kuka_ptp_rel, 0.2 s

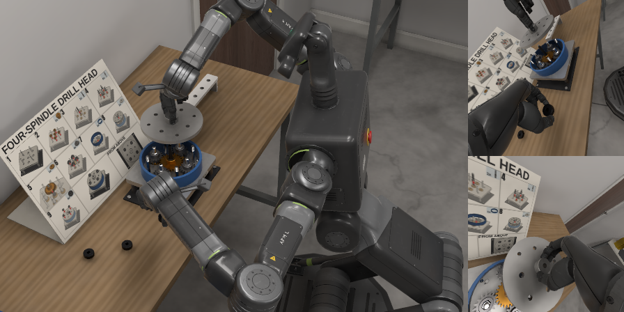R joints 140 0 -108 89 -72 105 -42, 452 4 196, 0 0 -100, 49 -87 0, 26, tips 16 27 124, 24 68 125, 6 69 125, -10 43 56, -22 42 51. L joints 117 84 -94 122 113 -66 -23, 391 281 111, 0 0 -100, -50 86 0, 11, tips 14 -28 124, 15 -65 125, 7 -45 63, -10 -43 56, -22 -42 50. Torso joints 183. Camera -45 1357 1391, 17 -71 -68, -97 -23 0

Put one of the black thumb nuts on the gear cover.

R: PTP_REL {A1 -2.79, A2 -3.21, A3 3.75, A4 -3.71, A5 -1.76, A6 3.52, A7 1.29}
R: GRIP(11.6)
L: PTP_REL {A1 0.12, A2 0.00, A3 0.10, A4 0.01, A5 0.06, A6 -0.12, A7 0.07}
L: GRIP(0.0)
